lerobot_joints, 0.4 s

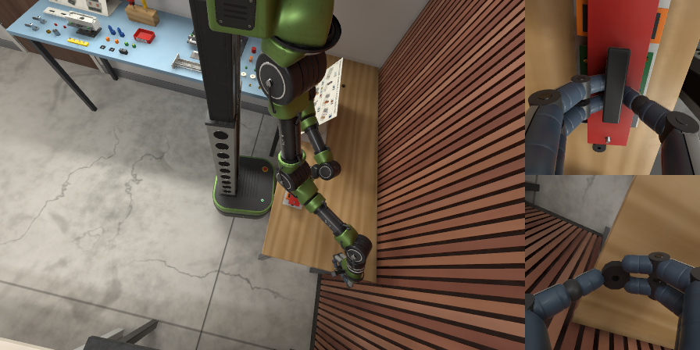R joints 43 14 74 -21 -53 -147, 450 -605 90, 0 0 -100, -36 93 0, 16, tips 0 -16 128, 12 17 130, -12 17 130. L joints -60 27 49 30 -102 49, 278 -222 59, 0 0 -100, -98 18 0, 7, tips 0 13 144, 12 -10 145, -12 -10 145. Torso joints 799. Base. Camera 16 -640 1069, 7 40 -91, 99 8 11
{"right_j1.pos": 42.8, "right_j2.pos": 13.8, "right_j3.pos": 74.0, "right_j4.pos": -20.6, "right_j5.pos": -52.6, "right_j6.pos": -146.7, "right_grip.pos": 13, "right_thumb_x.pos": 0.0, "right_thumb_y.pos": -16.3, "right_thumb_z.pos": 128.4, "right_index_x.pos": 11.5, "right_index_y.pos": 16.5, "right_index_z.pos": 130.1, "right_middle_x.pos": -11.5, "right_middle_y.pos": 16.9, "right_middle_z.pos": 130.4, "left_j1.pos": -59.8, "left_j2.pos": 27.0, "left_j3.pos": 48.7, "left_j4.pos": 29.6, "left_j5.pos": -102.4, "left_j6.pos": 49.0, "left_grip.pos": 5, "left_thumb_x.pos": 0.0, "left_thumb_y.pos": 13.3, "left_thumb_z.pos": 144.2, "left_index_x.pos": 11.5, "left_index_y.pos": -10.3, "left_index_z.pos": 144.7, "left_middle_x.pos": -11.5, "left_middle_y.pos": -10.5, "left_middle_z.pos": 144.8, "t1.pos": 799.2, "forward.pos": 0.0, "left.pos": 0.0, "turn_left.pos": 0.0}

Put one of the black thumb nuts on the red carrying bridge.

{"right_j1.pos": 42.8, "right_j2.pos": 13.8, "right_j3.pos": 74.0, "right_j4.pos": -20.6, "right_j5.pos": -52.6, "right_j6.pos": -146.7, "right_grip.pos": 1, "right_thumb_x.pos": 0.0, "right_thumb_y.pos": -12.9, "right_thumb_z.pos": 126.6, "right_index_x.pos": 11.5, "right_index_y.pos": 14.4, "right_index_z.pos": 128.7, "right_middle_x.pos": -11.5, "right_middle_y.pos": 13.2, "right_middle_z.pos": 128.7, "left_j1.pos": -59.8, "left_j2.pos": 26.7, "left_j3.pos": 49.7, "left_j4.pos": 29.7, "left_j5.pos": -103.0, "left_j6.pos": 49.3, "left_grip.pos": 7, "left_thumb_x.pos": 0.0, "left_thumb_y.pos": 14.9, "left_thumb_z.pos": 144.2, "left_index_x.pos": 11.5, "left_index_y.pos": -12.1, "left_index_z.pos": 144.9, "left_middle_x.pos": -11.5, "left_middle_y.pos": -12.2, "left_middle_z.pos": 144.9, "t1.pos": 799.2, "forward.pos": 0.1, "left.pos": -0.2, "turn_left.pos": 0.0}
